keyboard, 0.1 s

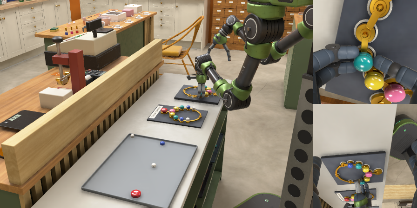R 392 616 2106, -8 97 -25, 95 0 -32, 126, tips 0 -75 146, 12 74 147, -12 74 147. L 255 766 1825, -1 100 -8, 6 8 99, 18, tips 0 19 129, 12 -16 129, -12 -17 129. Base. Camera 1608, 0 41 91, 100 0 0

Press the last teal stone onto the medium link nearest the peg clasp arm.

L> r3 z2
